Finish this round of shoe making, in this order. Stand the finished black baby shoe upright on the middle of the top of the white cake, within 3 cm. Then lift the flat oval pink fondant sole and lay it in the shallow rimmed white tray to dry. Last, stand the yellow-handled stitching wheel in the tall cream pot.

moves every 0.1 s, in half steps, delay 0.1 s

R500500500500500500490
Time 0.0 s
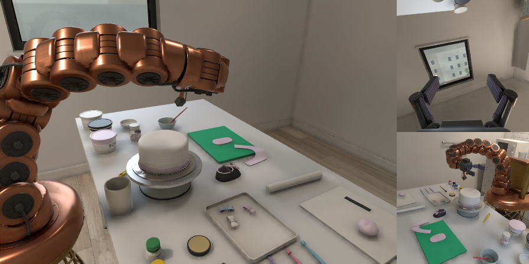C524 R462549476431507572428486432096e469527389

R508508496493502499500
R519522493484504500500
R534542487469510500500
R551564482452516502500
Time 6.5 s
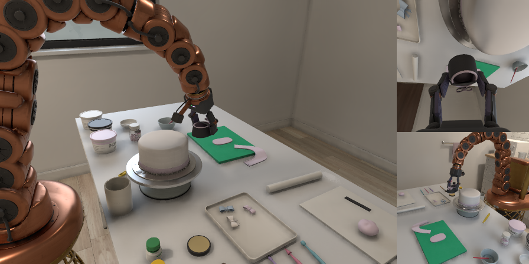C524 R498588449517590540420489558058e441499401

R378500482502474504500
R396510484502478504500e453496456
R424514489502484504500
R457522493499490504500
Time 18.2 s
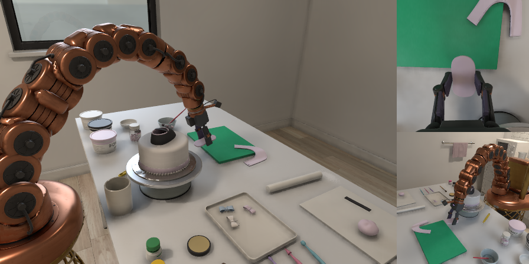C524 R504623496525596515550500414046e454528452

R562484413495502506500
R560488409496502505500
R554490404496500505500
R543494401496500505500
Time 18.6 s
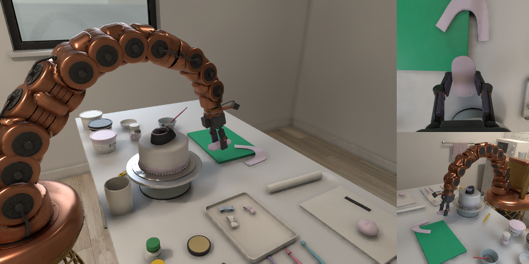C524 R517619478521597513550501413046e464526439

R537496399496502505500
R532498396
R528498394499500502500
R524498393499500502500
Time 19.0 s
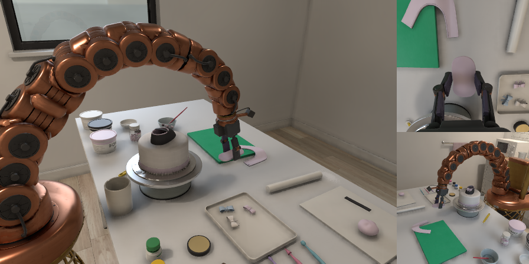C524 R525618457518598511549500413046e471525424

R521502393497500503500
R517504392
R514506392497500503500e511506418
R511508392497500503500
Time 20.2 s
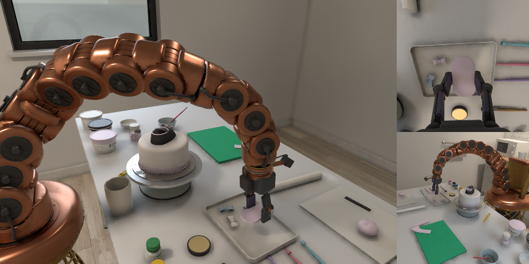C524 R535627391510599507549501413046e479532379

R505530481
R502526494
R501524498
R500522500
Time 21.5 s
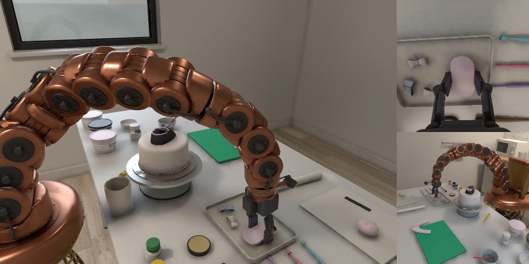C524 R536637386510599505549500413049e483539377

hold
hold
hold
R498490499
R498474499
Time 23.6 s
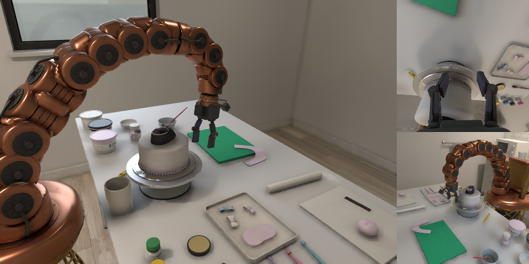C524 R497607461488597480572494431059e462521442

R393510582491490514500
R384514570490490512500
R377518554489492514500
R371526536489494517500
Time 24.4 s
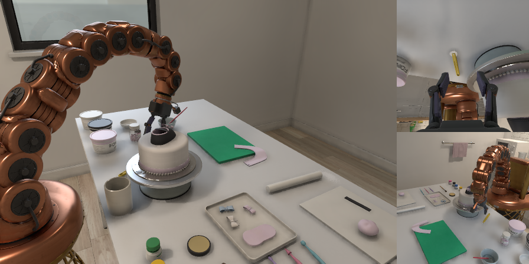C524 R451615483474589463580499440059e441525466

R481524492499502504500
hold
hold
hold
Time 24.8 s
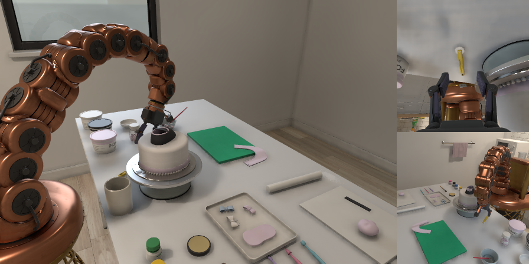C524 R445621481471588462580500440059e439527467

R501500498500500500468
hold
hold
R500500500
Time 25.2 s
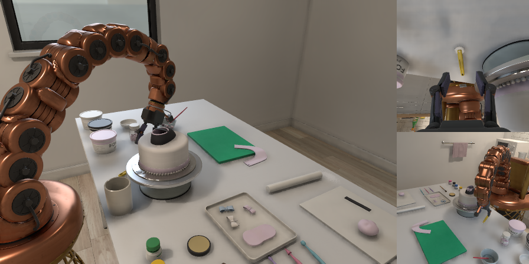C524 R445621481471588462580500440048e440527467

hold
hold
hold
hold
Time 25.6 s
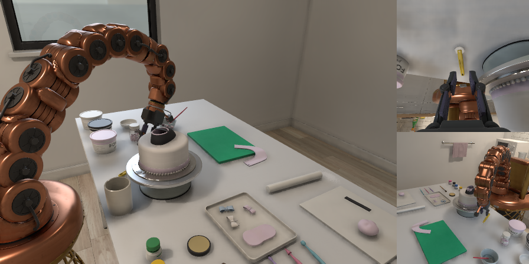C524 R445621481471588462580500440027e439527467

R498508499
R495522496500498500500
R492540494
R488556493500498500500
R486556491
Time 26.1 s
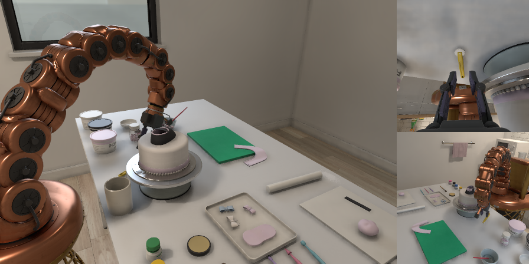C524 R444625480471588461580500440027e440530468

R489544491e506526502
R495530493
R495522496
R498514496
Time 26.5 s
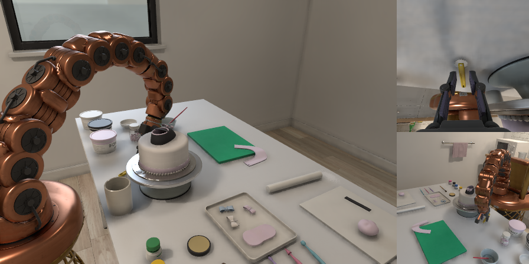C524 R442635478471587461581500441027e441536469

hold
hold
R500500500500498500472
hold
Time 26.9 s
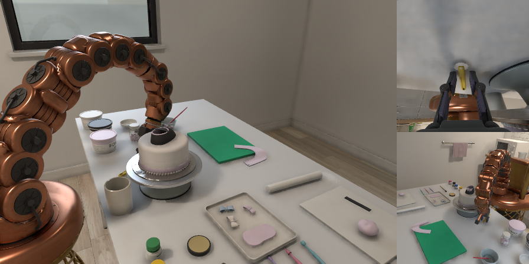C524 R442637478471588461581500441027e441537469

hold
hold
hold
hold
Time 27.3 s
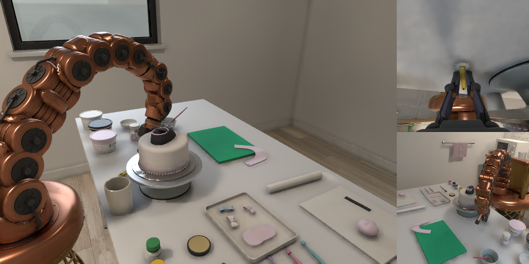C524 R442637478472588461581500442012e440537470

R502498501
R502490504
R501478508
R500464513
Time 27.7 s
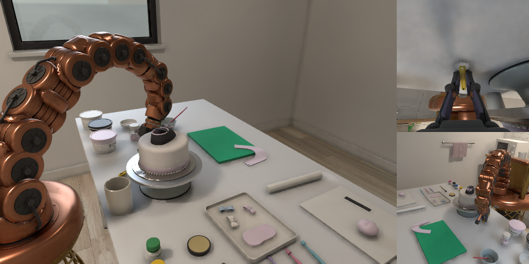C524 R442636478472588461581500442012e440536470

R500456513
R500462513
R500474510
R499488504
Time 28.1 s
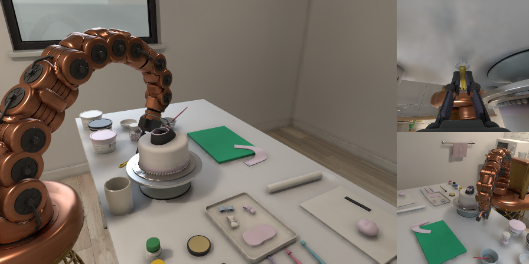C524 R442628481472588461581500442012e439532469

R500496500
hold
hold
R491486495507494504500
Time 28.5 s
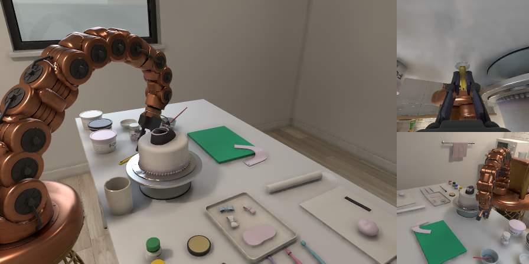C524 R442627482472588461581500442012e438531469

R482470487515486510500
R473452473526474516500
R469440459532464521500
R472430443539458522500e498424389
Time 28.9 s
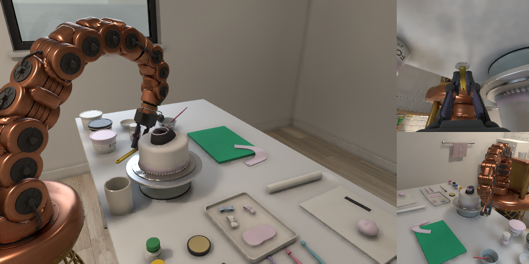C524 R438620478470590469588514454012e437524462

R478430430541454523500e499426377
R484430422543452520500e502434364
R488430417544452519500e510448347
R490432411546450517500e516462334
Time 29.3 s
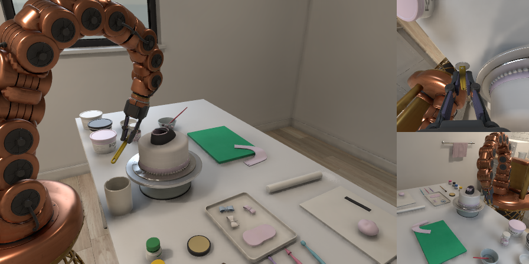C524 R433606463465593487593535493012e436509436

R496434411548450514500
R494442410549450510500
R494448410550452508500
R493458408550454505500
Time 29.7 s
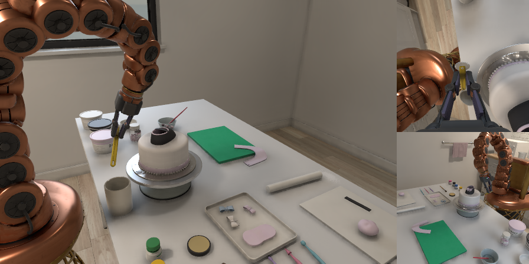C524 R431593445459591507585535538012e438503399

R494468410551456504500
R497476419550462500500
R498486431545466499500e479564378
R498494443540472499500e475546411
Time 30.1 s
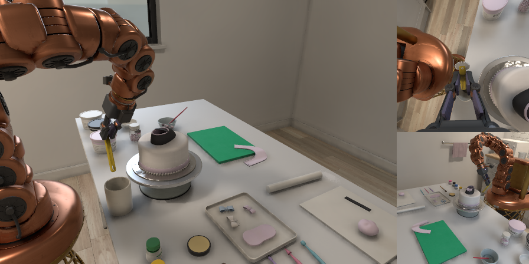C524 R430586427454584528569515570012e436513362

R500504459528480500500e482526446
R502510473517488501500e490512471
Re496504489
hold
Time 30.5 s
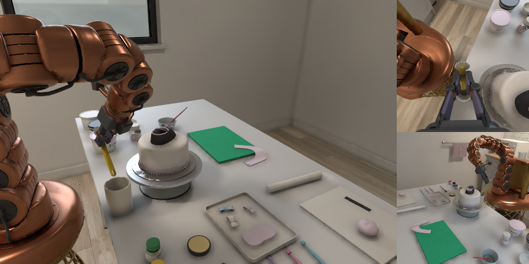C524 R430587420450578537560500580012e431520349

hold
R503518497e500498503
R507538495e505494509
R511558493e513494516
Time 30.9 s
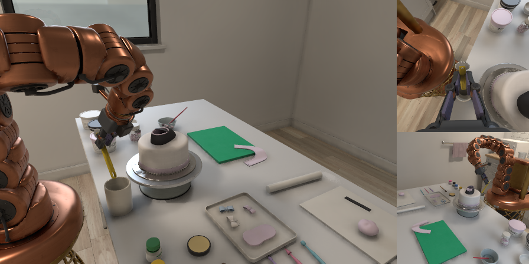C524 R430590419450578537560501580012e432520349

R512570489e522500518
R512574489e527514512
R512570489e527524505
R512556492e522522502
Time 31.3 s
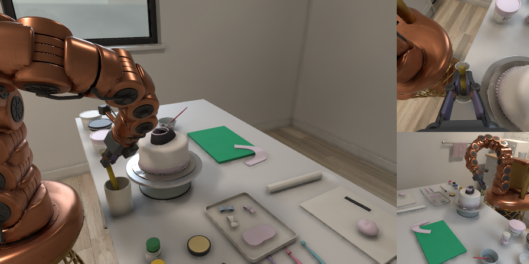C524 R433604417449578537560501580012e437521352

R505540494
R504528495
R505520497
R503510497
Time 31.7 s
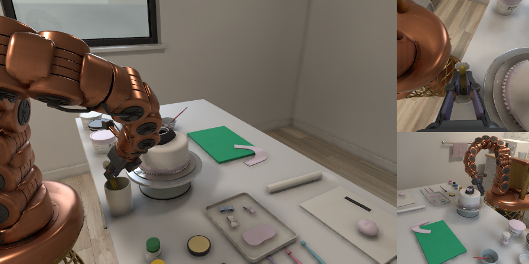C524 R434613416450578537560501580012e442526353

R501504498
R501504498500500497500
hold
hold
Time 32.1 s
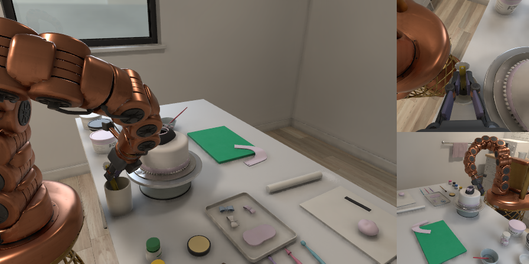C524 R434613416450578537560500580012e442527352

R503504500498500499530
hold
R500502500
hold
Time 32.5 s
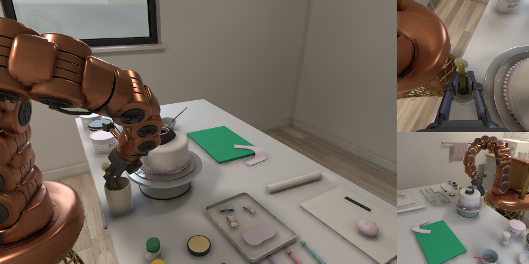C524 R434614416450578537560500580024e442527353

hold
hold
hold
hold
R503492497
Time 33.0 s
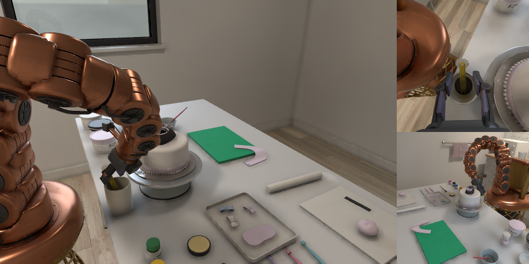C524 R434613416450579537560500580042e442526353

R508480494
R515460489
R521440487
R524428484
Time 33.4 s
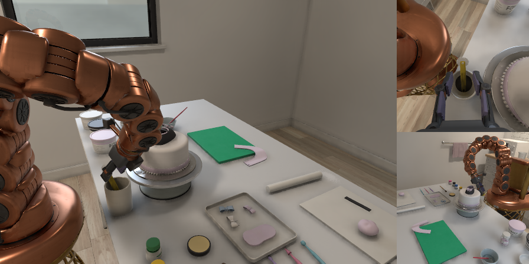C524 R436609415451579537560500580042e440524351

R528426482
R521436484
R516454490
R509476495
